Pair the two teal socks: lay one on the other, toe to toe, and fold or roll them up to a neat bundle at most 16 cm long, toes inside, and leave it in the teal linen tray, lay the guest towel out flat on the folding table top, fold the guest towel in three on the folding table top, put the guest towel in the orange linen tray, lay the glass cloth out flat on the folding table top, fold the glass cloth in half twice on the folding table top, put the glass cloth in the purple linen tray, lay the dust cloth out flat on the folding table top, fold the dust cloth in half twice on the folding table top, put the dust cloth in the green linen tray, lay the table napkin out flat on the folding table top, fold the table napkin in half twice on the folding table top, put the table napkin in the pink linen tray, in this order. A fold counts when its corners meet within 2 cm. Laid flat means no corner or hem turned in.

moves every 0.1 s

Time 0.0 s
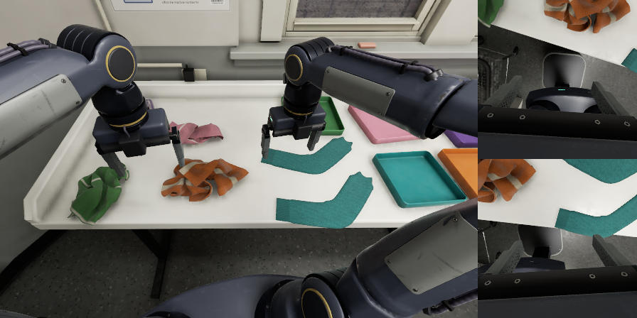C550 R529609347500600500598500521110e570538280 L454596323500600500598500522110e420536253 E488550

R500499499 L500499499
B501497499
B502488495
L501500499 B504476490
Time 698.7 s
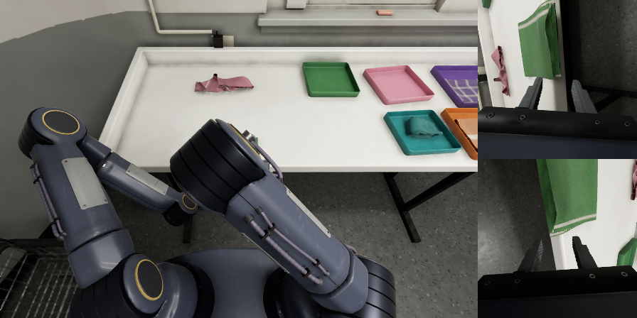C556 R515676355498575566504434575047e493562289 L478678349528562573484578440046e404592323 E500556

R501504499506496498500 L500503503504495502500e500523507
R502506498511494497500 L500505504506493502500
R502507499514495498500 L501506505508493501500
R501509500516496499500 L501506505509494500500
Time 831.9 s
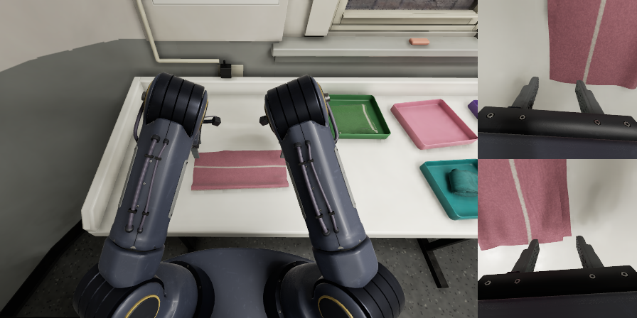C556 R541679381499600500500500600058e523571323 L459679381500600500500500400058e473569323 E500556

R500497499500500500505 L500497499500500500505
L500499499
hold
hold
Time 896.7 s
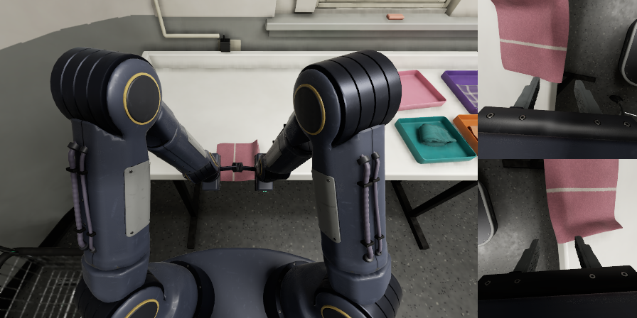C556 R515675350489591540500460592054e529548305 L481675350510591540501540408054e461548308 E500556

hold
hold
hold
hold
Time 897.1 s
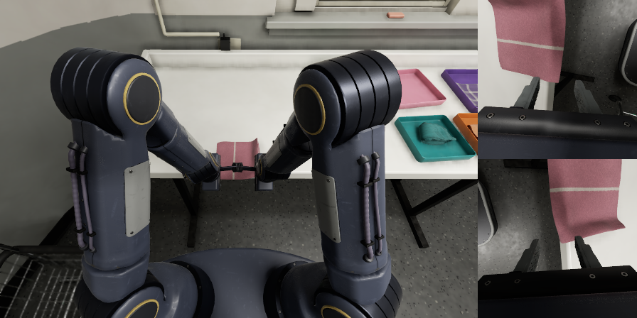C556 R515675349489591540500460592054e529548303 L481675350510591540501540408054e461548305 E500556

R500499498
hold
hold
R500501499503500500500 L499502499503500500500
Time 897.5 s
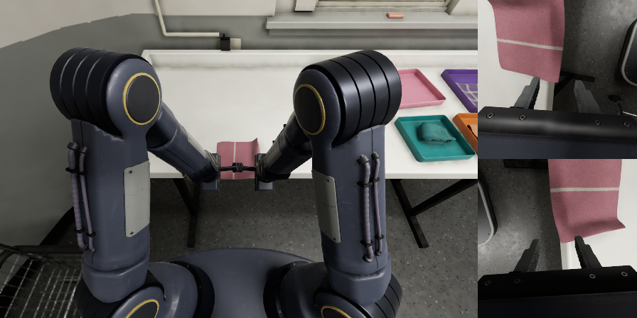C556 R515675350489591540500460592054e529548303 L481675350510591540501540408054e461547305 E500556

R500502499507500500500 L499503499507500500503
R499504499511500500500 L499505499511500500500
R499506499514500500500 L500507500514500500500
R499507500515500499500 L501508501515501500500
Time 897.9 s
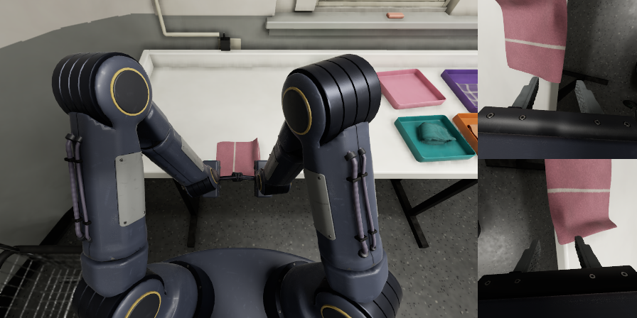C556 R514678350489583554500445584054e527551306 L481678350510583555500555416057e454553313 E500556

R500508500516501499500 L501508501516501500494e498529528
R499507500516500500500 L501508501516500500500
R499508500516500500500 L500509500516500499500
R500507501516500500500 L500509501516500499504
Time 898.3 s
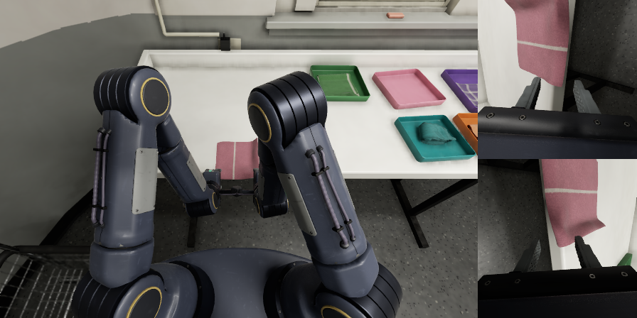C556 R514681350490569572500428569054e516561312 L481682350511569571500572430051e456565324 E500556

R500507501515500500500 L500509502515500500500
R500507502515500500500 L500510503516500500500
R500508503516500500505 L500510503516500500500
R500508503516500500500 L499510503516500500500
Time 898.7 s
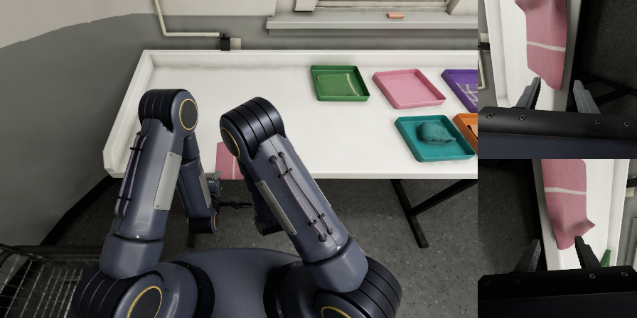C556 R514685351489552585500415552054e505577317 L481686352511552585500585448051e465583332 E500556

R499507503515500500500e482544509 L500509503515500500503e515545512
R500506503512500500500 L499508502512500500500
R500504502509500500504 L499505502509500500500
R500501500505500500497 L500502501
